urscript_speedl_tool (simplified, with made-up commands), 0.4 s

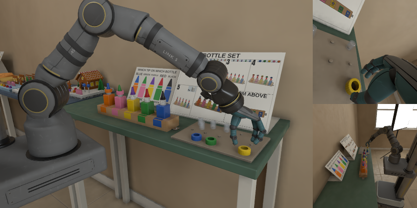R 237 282 579, 0 100 0, 99 0 13, 43, tips 13 12 104, 20 67 105, 5 67 105. Base. Camera 329, -1 28 96, 100 4 0

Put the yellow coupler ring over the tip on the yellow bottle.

speedl(in_tool([0.001, 0.001, 0.039, 0.00, 0.00, 0.00]), a=5)
rq_move(135)
set_thumb([0.002, 0.007, 0.000])
set_index([0.000, -0.003, 0.000])
set_middle([0.000, -0.004, 0.000])
set_base([0.000, 0.000, 0.000])
